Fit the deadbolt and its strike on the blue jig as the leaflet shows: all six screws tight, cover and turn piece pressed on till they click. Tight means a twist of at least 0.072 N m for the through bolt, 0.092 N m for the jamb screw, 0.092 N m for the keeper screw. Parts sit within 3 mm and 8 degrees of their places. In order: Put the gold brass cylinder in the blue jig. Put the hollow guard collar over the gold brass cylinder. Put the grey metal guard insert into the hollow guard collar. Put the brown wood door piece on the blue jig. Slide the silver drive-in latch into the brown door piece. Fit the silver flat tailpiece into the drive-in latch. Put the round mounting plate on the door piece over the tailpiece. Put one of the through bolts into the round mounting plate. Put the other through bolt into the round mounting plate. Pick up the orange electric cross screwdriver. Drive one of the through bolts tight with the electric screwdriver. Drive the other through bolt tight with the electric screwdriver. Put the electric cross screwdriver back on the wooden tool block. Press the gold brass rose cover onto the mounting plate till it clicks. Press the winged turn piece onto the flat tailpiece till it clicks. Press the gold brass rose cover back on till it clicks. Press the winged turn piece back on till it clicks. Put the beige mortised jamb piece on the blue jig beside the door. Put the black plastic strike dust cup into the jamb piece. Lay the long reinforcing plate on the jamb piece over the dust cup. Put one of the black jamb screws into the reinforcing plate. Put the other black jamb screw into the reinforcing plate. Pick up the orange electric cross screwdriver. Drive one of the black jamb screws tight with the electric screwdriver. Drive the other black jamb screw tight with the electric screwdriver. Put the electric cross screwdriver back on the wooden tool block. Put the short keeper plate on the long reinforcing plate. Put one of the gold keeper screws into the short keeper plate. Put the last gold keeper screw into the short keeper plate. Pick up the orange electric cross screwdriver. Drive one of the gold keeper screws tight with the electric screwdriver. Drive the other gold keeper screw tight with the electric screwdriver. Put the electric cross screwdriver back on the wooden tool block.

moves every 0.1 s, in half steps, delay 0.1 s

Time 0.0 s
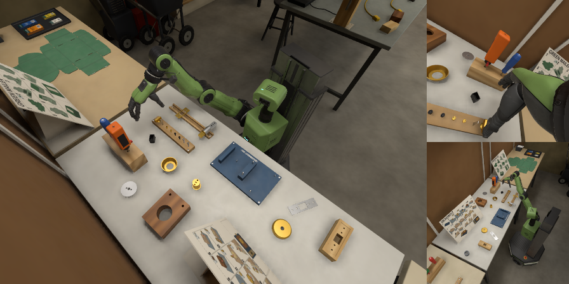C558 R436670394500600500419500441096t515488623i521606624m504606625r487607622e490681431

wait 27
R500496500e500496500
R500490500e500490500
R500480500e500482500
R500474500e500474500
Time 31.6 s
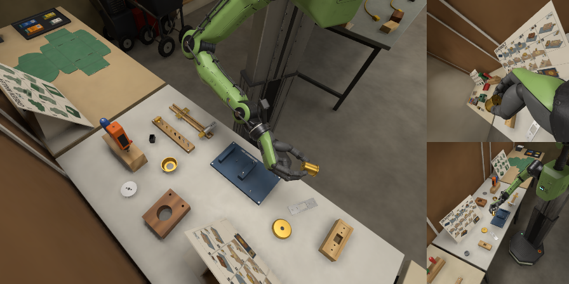C558 R562634314593510465464523410020t513528624i524564625m507562625r490543555e489610414

hold
hold
R501502502499500503500t507536485i499478492
R499506504498500507500
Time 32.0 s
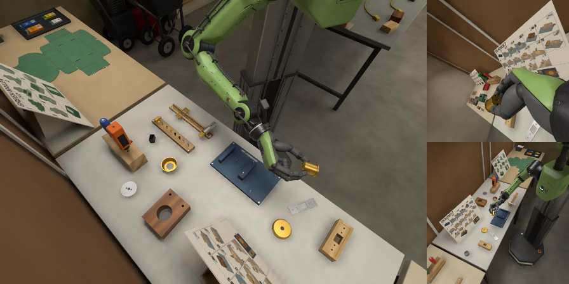C558 R562634314593510465464523410020t515528624i520564626m507562625r490543555e489611414

R494512508500498513500
R493516511499498517500
R490522514497496524500
R489524518496494527500
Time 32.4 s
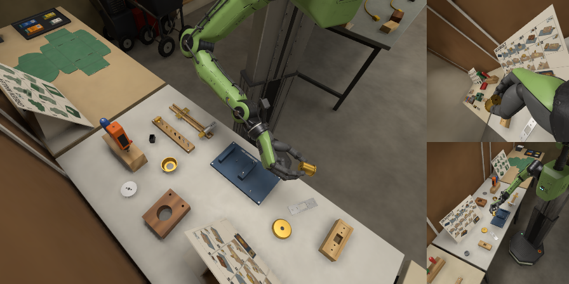C558 R561638315592520466463518409020t515528624i522564626m507562625r490543555e487609414

R488528521497494530500
R486530521498494532500
R484530522498492532500
R482530523498490532500
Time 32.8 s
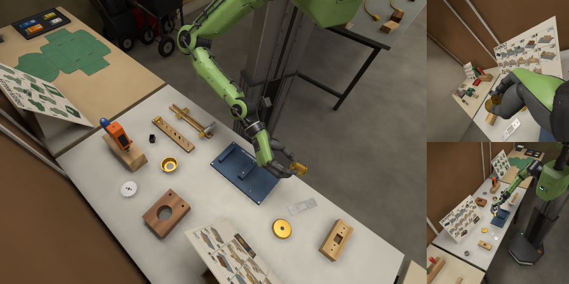C558 R558645320587539470464508407020t515528624i522564626m507562625r490543555e484606416

R482530523498490532500
R483528524498490532500
R483528524498490532500
R482526523498488532500
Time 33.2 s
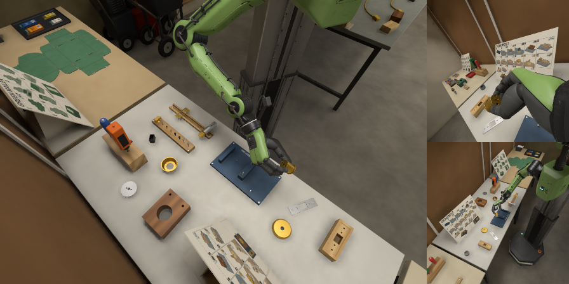C558 R554651324579556475470500405020t515528624i522564626m507562625r490543555e482604417

R481526525500488532500
R479526526500488532500
R479528526499486530500
R477528526499486530500
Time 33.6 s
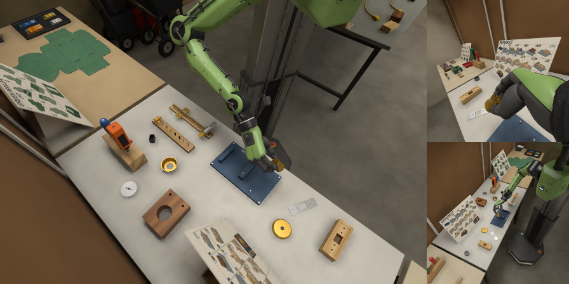C558 R549658330564574481480492402020t515528624i522564626m507562625r490543555e480600418

R475526527500486532500
R475524527501486531500
R475524527501486529500
R473524527501484529500
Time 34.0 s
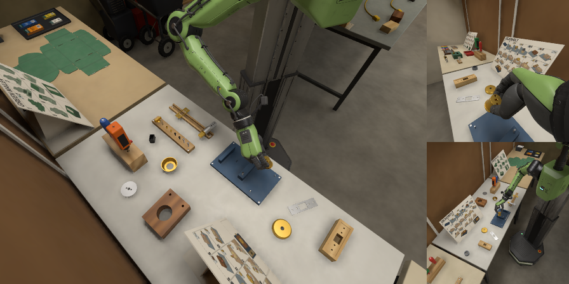C558 R543664336548587487492489401020t515528624i522564626m507562625r490543555e478597419

R473522527501484531500
R473522527501484531500
R471522528503484529500
R470522531503482529500
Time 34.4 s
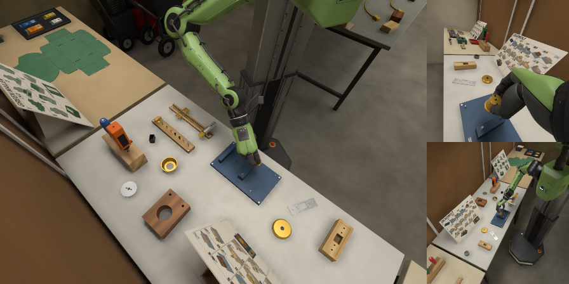C558 R537669341532594491505489401020t515528624i522565626m507562625r490543555e477596420

R472522530503482529500
R474520531504484526500
R475518527503486524500
R478516524504488520500
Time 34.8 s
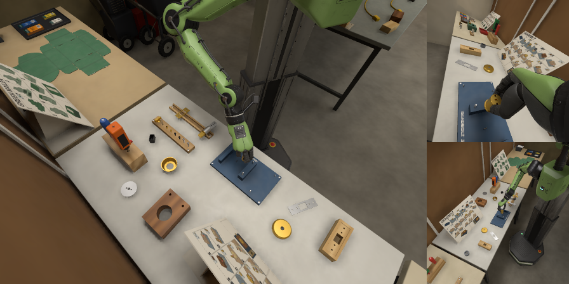C558 R530674347513599496519494402020t516528624i522565626m507562625r490543555e476594422

R483520518502492514500
R489524512501496508500t505535485i498477490m498485493
R494532506497498505500
R495536506
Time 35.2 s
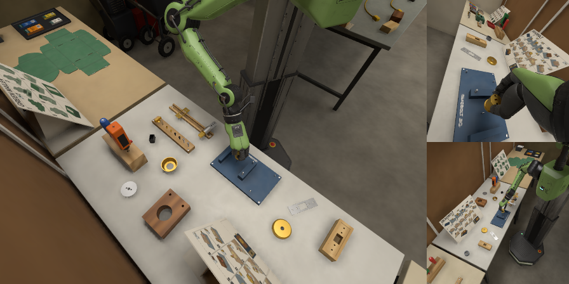C558 R526679351502600498525498403020t516528624i522565626m507562625r490543555e477595424

R497532505
R501524504
hold
R501504502500500500500
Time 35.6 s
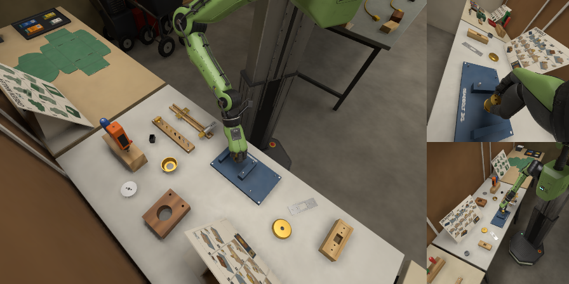C558 R525686352501600496526496403020t516528624i522564626m506561625r490543555e482600429

hold
hold
R497502499499500498500
R497504499497500497500t503535485m499487494
R495506497497498497500
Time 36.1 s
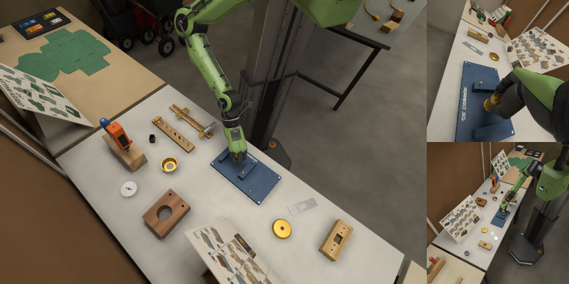C558 R525687352501600496526496403020t516528624i522564626m506561625r490543555e483600429

R495506497497498497500
R493506498497498497500
R496504499497500497500
R496502499499500498500
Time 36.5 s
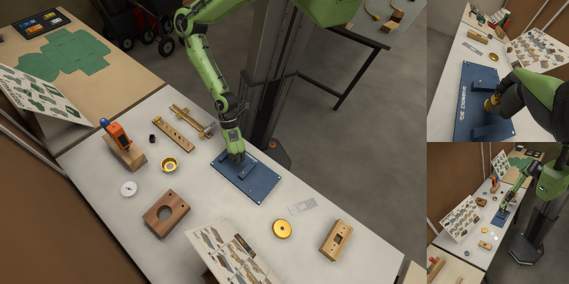C558 R524688351504600494527493404019t515528624i522564626m505561625r490543555e483600429

R500500500
hold
hold
R502498499500502500500
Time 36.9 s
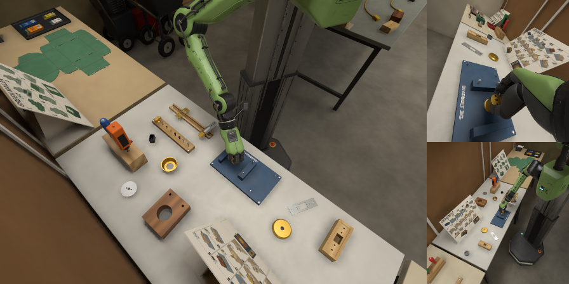C558 R523688351505600494527493404019t515528624i522564626m505561625r490543555e482600428

R502500499
R502500499502504499500
R502500499503504501500
R502498499503504501500
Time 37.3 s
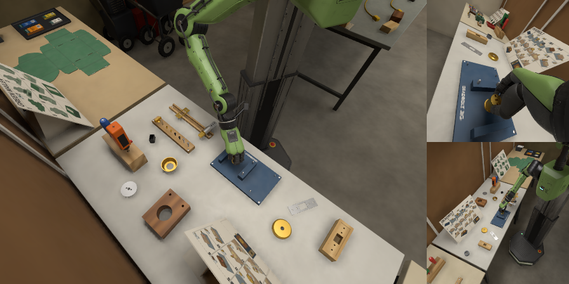C558 R524689351505600495525493403019t515528624i522564626m505561625r490543555e483601429

R502500499502504499500
R502500499502504499500
R502500499502504499500
hold
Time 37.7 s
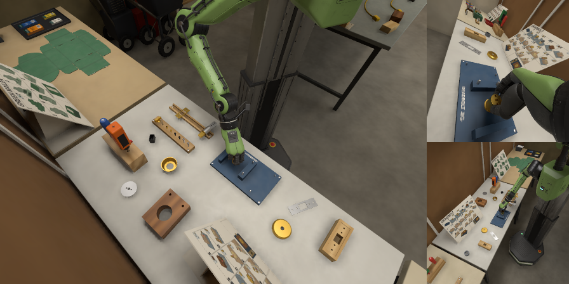C558 R524689351505600496522495403019t515528624i522564626m505561625r490543555e484601429

hold
hold
R502504499
R502510499e502512499
R500510500
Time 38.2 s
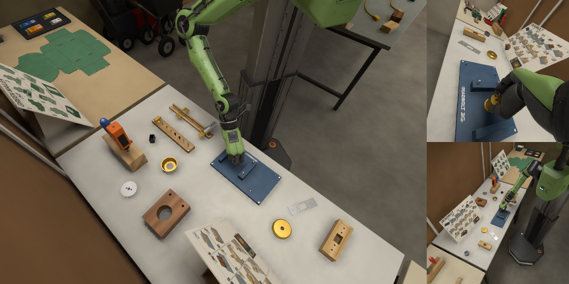C558 R524689351505600496521495402019t515528624i522564626m505561625r490543555e484602429

R500504500
hold
hold
hold
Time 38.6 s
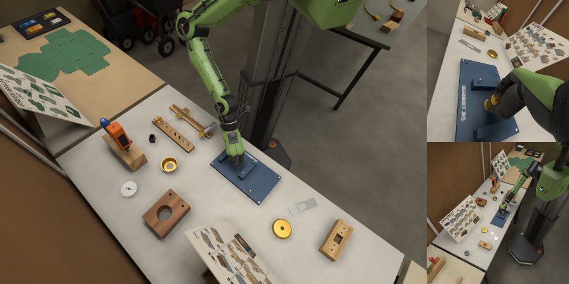C558 R524691351505600496521495402019t515528624i522564626m505561625r490543555e484603429

R500502500t503535485
R500506500e497508499
R502510499
R502508499e497510499
